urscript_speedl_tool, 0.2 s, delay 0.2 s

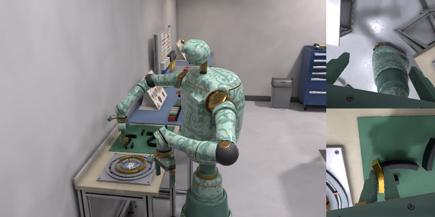R -284 877 1803, 0 100 0, -3 0 100, 12. L -14 781 1178, 0 100 0, -52 0 86, 110. Base. Camera 1804, -1 35 94, 100 3 0

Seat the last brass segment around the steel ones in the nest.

speedl(in_tool([0.087, -0.221, 0.000, -0.02, 0.03, -1.18]), a=5) # right
rq_move(254) # right
speedl(in_tool([0.000, 0.000, 0.000, 0.00, 0.00, 0.00]), a=5) # left
rq_move(0) # left
set_base([0.000, 0.000, 0.00])
